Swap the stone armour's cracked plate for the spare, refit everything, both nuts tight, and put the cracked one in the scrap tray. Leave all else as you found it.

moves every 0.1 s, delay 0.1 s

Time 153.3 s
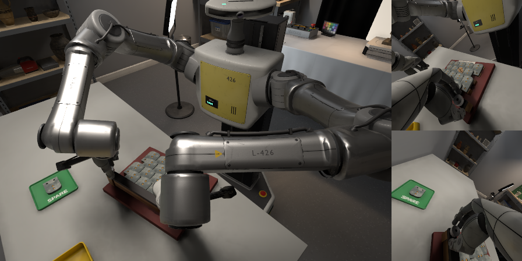C540 R428625362501600500471500596032t515527634i526575635m507575636r489544571e429548416 L483625327499600500530500405032t515473634i526425635m507426635r489457571e568565321

R499500502499549500500 L499500501499549498500e449511502
R499500502499549500500 L499500502499549498500e451505506
R499499503499549499500 L499499502499549498500e456503507
R499500503499549499500 L500500502499549498500e460497510
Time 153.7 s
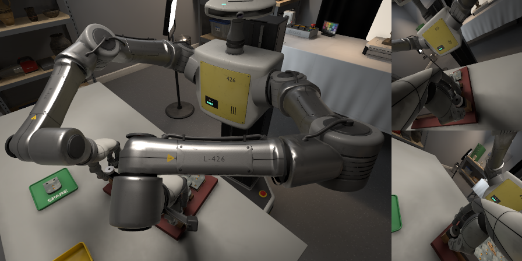C540 R429625362499600500539500592032t515527634i526575635m507575636r489544571e422555419 L482625327499600500462500408032t515473634i526425635m507426635r489457571e551567323

R499499502499549499500 L499499501499549499500e464483515
R500500502499545499500 L500499502499545499500e470475517
R500499502499528499500 L500497502499528499500e481482512
L501498501e490493506
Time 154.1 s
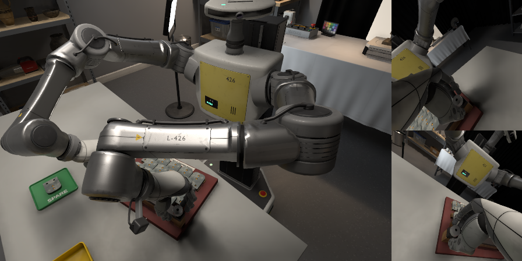C540 R429626363499600500587501550032t515527634i526575635m507575636r489544571e413554428 L482625328499600501414500450032t515473634i526425635m507426635r489457571e541560328

Le494500502
R501500500500500500500 L501500499499500499500
hold
hold
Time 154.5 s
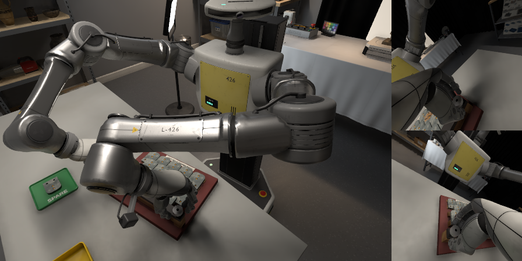C540 R429626363499600500588501547032t515527634i526575635m507575636r489544571e413554428 L482625328500600501412501453032t515473634i526425635m507426635r489457571e541559328

Rt500503500i500498500m500497500 Lt500497500m500502500
Rt501506500i500495500m500494500 Lt501494500i500504500m500505500
Li500508500
Rt501505500i500495500m500494500 Lt501495500i500509500m500505500
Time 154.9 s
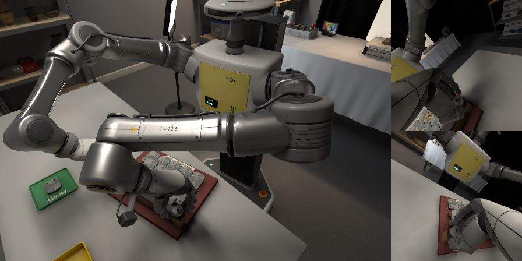C540 R429626363500600500588501547024t515531634i526571635m507570636r489544571e413554428 L482625328501600500412501453025t515470634i526427635m507429635r489457571e541559328

Rt501504500i500495500 L501499501t501496500i500504500m500505500
Rt500502499i500499500m500498499 Lt500499500i500499500m500501500
Rt500507498i499498499m500497498r500500498 Lt500494499i499501500m500502499r500500499
Rt501511496i499496498m500495497r500500497 Lt501489497i499504499m500504498r500500497
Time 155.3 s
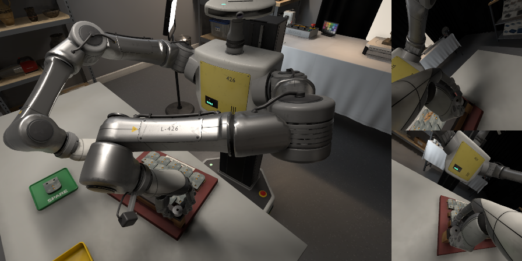C540 R429626363500600500588501547019t516533634i526569636m507568636r489544571e413554428 L482625328501600500412501452020t516468635i526432635m507431636r489457571e541559328

Rt501512496i499494498m500494497r500500497 Lt501491497i499504499m500504498
Rt501511497m500493498r500500497 Lt501490497i499505499m499506498r500500497
Rt501511497r500500497 Lt501491498r500500497
Rt500511497r500500497 Lt501491498r500500497
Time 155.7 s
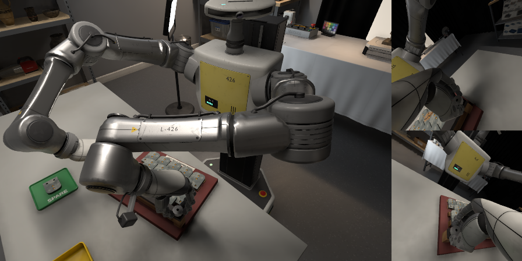C540 R429626363500600500588501547018t516534634i526569635m507567635r489544567e413554428 L482625328501600500412501452018t516466634i525433635m506431635r489457567e541559328

Rt501511497r500501497 Lt501490497m500506498r500500497
R500498501500497500500t501511497r500501497 L501499501500497500500t501489497r500499497
R500498501500486500500t500511497r500501497 L501499501499486500500t500489497r500499497
R501499501500475500500t500511497r500501497 L501499501499474500500t500489497i500505498r500499497
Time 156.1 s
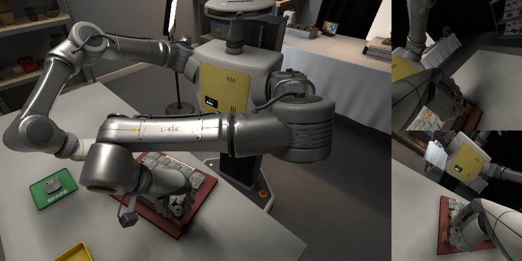C540 R428626363500600499584500554017t516535634i526569635m507568636r489545563e414555427 L482625328501600500416500446018t516466634i525433636m506432635r489456563e541559328

R501499501500469500500t500511497 L501499500500469501500t500489497
R501499501500467500500t500511497r500501498 L501500500500468501500t500488496i499506498m500507497r500499498e512499496
R501499501500467500500t500511497m500494497r500501499 L501499500500467500500t500487496e514497497
R500499502500467501500t500511497i499493498 L501499500500467500500t500487497r500498499e516498497
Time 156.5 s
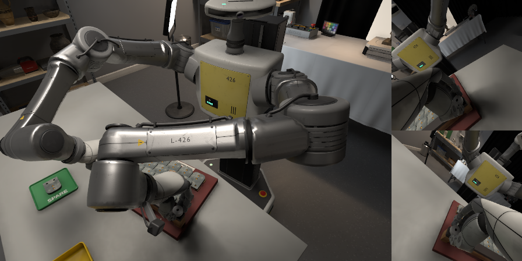C540 R429626362501600499552500585017t516535634i526569635m506566635r489546560e420556420 L482625327501600499449500414017t516466634i526433635m507432635r489455561e547558327

R499499502500468501500t500511497 L501499500500468501500t500487497e520499496
R499499502500468501500t500509497m500496498 L501499500500468501500t500487497e522497496
R500499501500467501500t500511497 L501499501500467500500t500487496e526502494
R500499501501467501500t500510497 L501499501500467500500t500488496e529506494
